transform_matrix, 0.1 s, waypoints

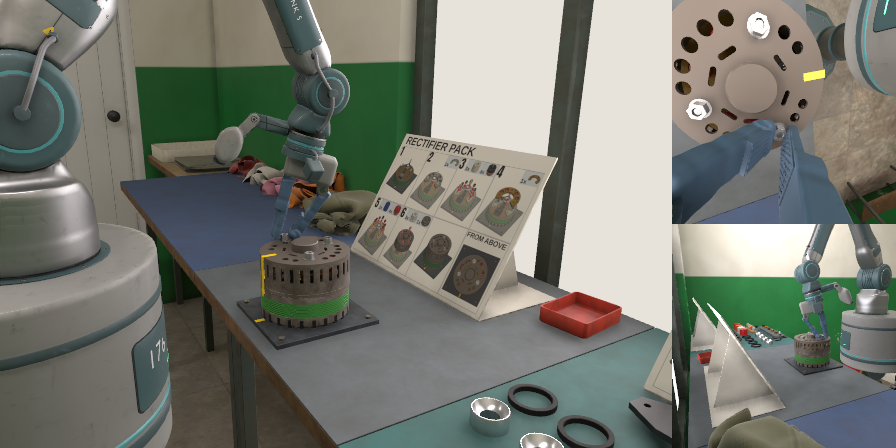R 328 254 136, -28 2 -96, -96 5 28, 11. Camera 328 -631 399, 10 96 -27, 99 -11 0
matrix: -0.050 -0.959 -0.278 0.328 -0.999 0.047 0.018 0.254 -0.004 0.279 -0.960 0.136; gripper: 0.011

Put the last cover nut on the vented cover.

matrix: -0.035 -0.960 -0.278 0.328 -0.999 0.033 0.012 0.254 -0.003 0.279 -0.960 0.136; gripper: 0.016
